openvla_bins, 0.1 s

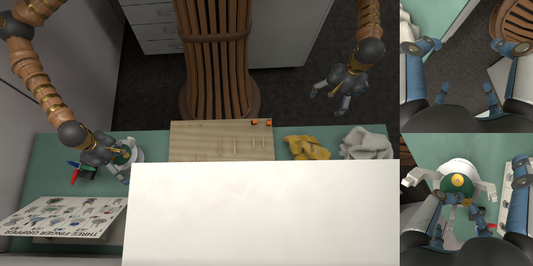R -358 97 1060, 10 33 94, -82 56 -11, 19, tips 0 -20 178, 126 0 172, 1 19 178, -129 0 171. L 559 -162 1080, 10 33 94, -99 2 10, 150, tips 0 85 179, 85 0 179, 0 -84 179, -84 0 179. Base. Camera 1125, -10 -33 -94

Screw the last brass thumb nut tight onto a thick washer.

128 128 128 133 141 164 6 128 128 128 128 128 128 128 128 128 128 128 128 128 128 128 128 128 128 196 128 128 128 128 128 128 128 128 128 128 128 128 128 128 128
